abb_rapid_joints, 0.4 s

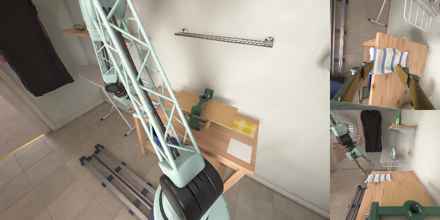R joints 19 39 121 -72 28 48, 646 -379 96, 1 -48 -88, 0 -88 48, 90. Torso joints 162. Camera 26 140 749, 41 -62 -67, -83 -56 0
MoveAbsJ [19.4,38.9,120.7,-72.2,28.3,48.0], vmax, fine, tool0;
g_MoveTo 90.3;
Set_torso [162.2];

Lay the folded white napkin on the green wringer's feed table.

MoveAbsJ [8.2,44.8,124.3,-87.4,45.3,74.8], vmax, fine, tool0;
